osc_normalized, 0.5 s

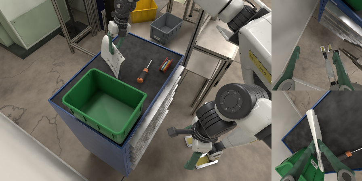R 702 -383 127, 31 9 -95, -90 -30 -32, 2. L 503 176 126, 0 0 -100, -38 -93 0, 124. Camera 748 313 780, -14 -54 -83, -98 22 1

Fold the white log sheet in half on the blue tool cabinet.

[0.018, -0.034, 0.009, 0.002, -0.099, -0.539, 0.91, 0.000, 0.000, 0.000, 0.000, 0.000, 0.000, -1.00]
